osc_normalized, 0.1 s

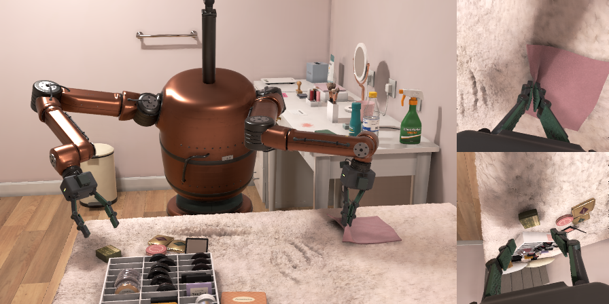R 718 -378 92, 59 45 -67, -61 79 0, 89. L 654 416 44, 0 -18 -98, -4 98 -18, 4. Camera 2342 -137 807, -95 9 -29, 10 100 -1

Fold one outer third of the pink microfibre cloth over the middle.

[0.000, 0.000, 0.000, 0.000, 0.000, 0.000, -0.29, 0.003, 0.037, 0.008, -0.107, -0.012, -0.001, 0.98]
